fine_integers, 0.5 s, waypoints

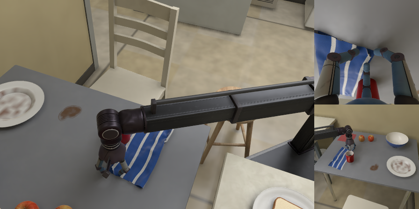R 988 -186 21, 0 -1 -100, 51 -86 1, 41, tips 0 -28 147, 24 14 147, -24 14 146. Camera 1090 312 897, -31 -60 -73, -91 41 5
98802,-18576,2127,30216,8366,-2,4051,0,-2824,14673,2444,1430,14696,-2434,1426,14616

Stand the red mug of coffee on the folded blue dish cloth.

98795,-18589,12455,30216,8365,-2,4018,0,-2808,14670,2427,1434,14701,-2409,1425,14607
